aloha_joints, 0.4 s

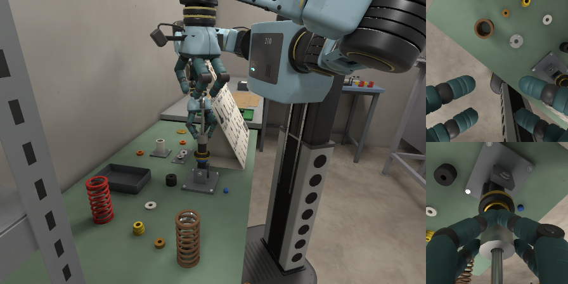R joints 101 36 -118 131 -99 52 95, 316 -34 191, 0 27 -96, -100 0 0, 0, tips 19 -4 130, 19 5 130, -19 25 131, -19 -25 131. L joints 107 66 -84 117 -74 105 -25, 401 260 395, 0 0 -100, 20 -98 0, 37, tips 19 26 111, 19 -26 111, -19 -26 111, -19 26 111. Torso joints 740. Base. Camera 522 731 511, -29 -87 -40, -95 30 3
[1.860, 1.156, -1.472, 2.039, -1.297, 1.836, -0.439, 0.33, 0.019, 0.026, 0.111, 0.019, -0.026, 0.111, -0.019, -0.026, 0.111, -0.019, 0.026, 0.111, 1.761, 0.635, -2.054, 2.286, -1.727, 0.914, 1.650, 0.00, 0.019, -0.004, 0.130, 0.019, 0.005, 0.130, -0.019, 0.025, 0.131, -0.019, -0.025, 0.131, 0.740, 0.000, 0.000, 0.000]

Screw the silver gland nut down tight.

[1.862, 1.156, -1.470, 2.038, -1.294, 1.838, -0.440, 0.33, 0.019, 0.026, 0.111, 0.019, -0.027, 0.111, -0.019, -0.027, 0.110, -0.019, 0.026, 0.111, 1.781, 0.634, -2.068, 2.306, -1.743, 0.906, 1.721, 0.00, 0.019, 0.016, 0.117, 0.019, -0.025, 0.108, -0.019, -0.010, 0.115, -0.019, 0.012, 0.113, 0.738, 0.000, 0.000, 0.000]
